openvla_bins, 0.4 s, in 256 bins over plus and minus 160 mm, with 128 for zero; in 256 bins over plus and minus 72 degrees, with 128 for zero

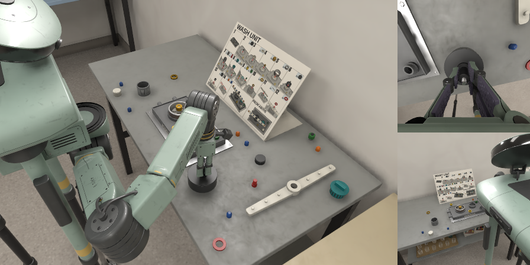R 12 108 960, 1 72 69, 24 67 -70, 18. Base. Camera 824, 0 -72 -69

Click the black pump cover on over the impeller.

128 118 118 128 128 128 22 128 128 128
